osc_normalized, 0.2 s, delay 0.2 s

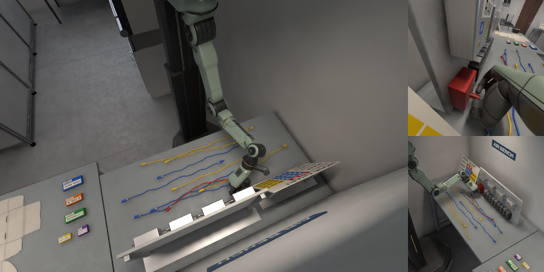R 690 -127 914, 44 -2 -90, -13 -99 -4, 6, tips 21 39 128, 23 75 131, 8 53 77, -14 51 68. Base. Camera 796 -404 1968, -42 24 -87, 51 86 -1

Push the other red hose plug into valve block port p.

[-0.142, 0.001, 0.083, 0.000, -0.001, -0.007, 0.91, 0.000, 0.000, 0.000, 0.000, 0.000, 0.000, 0.000, -0.001, 0.027, -0.001, 0.000, 0.011, 0.000, 0.000, 0.000]
